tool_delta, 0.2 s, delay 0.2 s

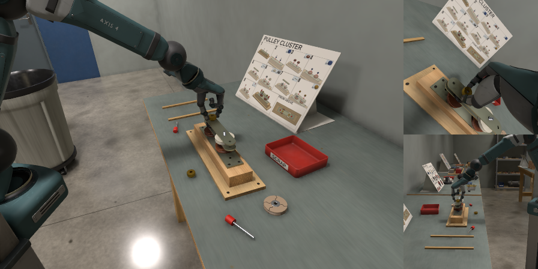R 8 376 746, 0 100 0, 91 0 42, 11, tips 15 29 124, 15 65 125, 6 45 63. Base. Camera 505, -3 51 86, 100 7 0

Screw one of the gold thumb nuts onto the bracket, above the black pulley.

R500500500500500500501t487501500i513499500m500500503 B500500500
